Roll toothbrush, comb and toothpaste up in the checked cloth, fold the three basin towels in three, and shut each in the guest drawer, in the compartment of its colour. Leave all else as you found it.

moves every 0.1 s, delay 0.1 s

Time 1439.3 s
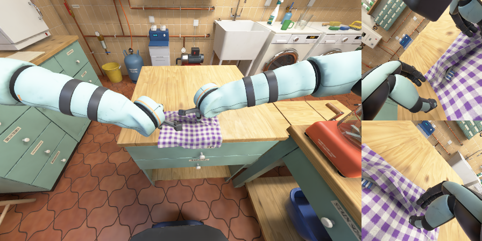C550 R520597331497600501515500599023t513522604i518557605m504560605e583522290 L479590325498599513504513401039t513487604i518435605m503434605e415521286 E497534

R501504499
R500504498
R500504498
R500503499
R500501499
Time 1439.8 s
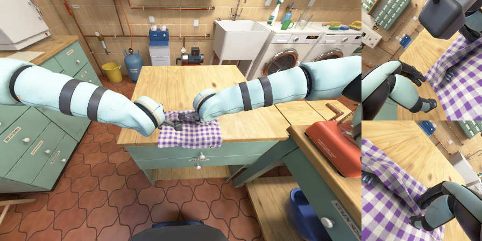C550 R520600331497600501515500599025t513520604i518558605m504558605e583524291 L479590325498599513504513401039t513487604i518435605m503434605e415521286 E497534

hold
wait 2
Rt500502500i500498500m500498500
Rt500503500m500499500
R500499500t501511498i500494499m500496499
Rt500501500i500499500m500499500
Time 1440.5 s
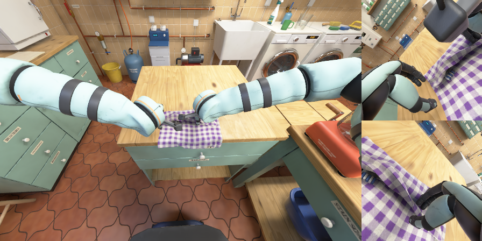C550 R520601331497600501515500599022t513522604i518557605m504557605e583524291 L479590325498599513504513401039t513487604i518435605m503434605e415521286 E497534

Rt501508498i500495499m500496499
Rt499498501i500500501m500499500
Rt500501500i500499500
R501498499t500508498i500495498m500497499
Rt500501500i500499500m500500501
Rt500506498i500495499m500498499
Rt499497502i500500502m500498501
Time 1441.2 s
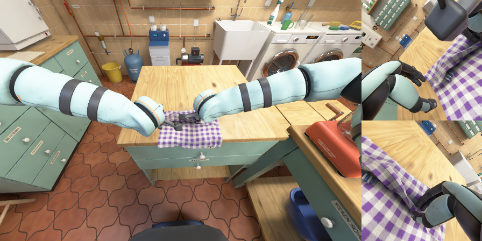C550 R521601331497600501515500599008t513531603i518550604m504553604e583525291 L479590325498599513504513401039t513487604i518435605m503434605e415521286 E497534

Rt500501500i499500500m500499500
R500498500t500496502i500501501
Rt500502500i500497500m500499500
Rt501509497i500492498m500496499
Rt500501500i500498500m500496500
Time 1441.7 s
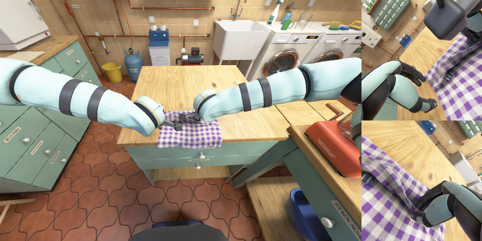C550 R521601332497600501515500599010t513529604i517550605m504552605e583525291 L479590325498599513504513401039t513487604i518435605m503434605e415521286 E497534

Rt500503499i500498499m500499499
Rt499496502i500503501m500500501
Rt500501500i500498500m500499500
Rt501509497i500494498m500497499
Rt500499500i500501500m500499500
Rt500498502i500500501m500498501
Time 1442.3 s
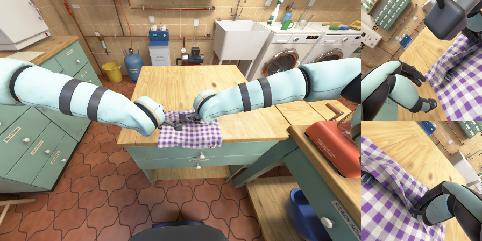C550 R521601332497600501515500599000t513534603i517545604m504548605e583525291 L479590325498599513504513401039t513487604i518435605m503434605e415521286 E497534

R499499499t500498502i500499501m500497501
Rt500501501m500496500
Rt500505500i500495500m500495500
R500498499t500505500i500496500m500495500
Rt500505500i500495499m500495500
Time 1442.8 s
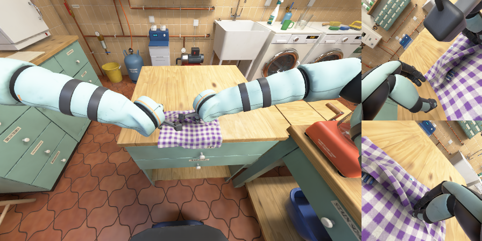C550 R520601332497600501515500599000t513534605i518544605m504544605e583525292 L479590325498599513504513401039t513487604i518435605m503434605e415521286 E497534

Rt500506499i500494498m500495499
Rt501511496i499492497m500497498
Rt502520491i498487494m500494496
Rt503527487i497482491m501492495
hold
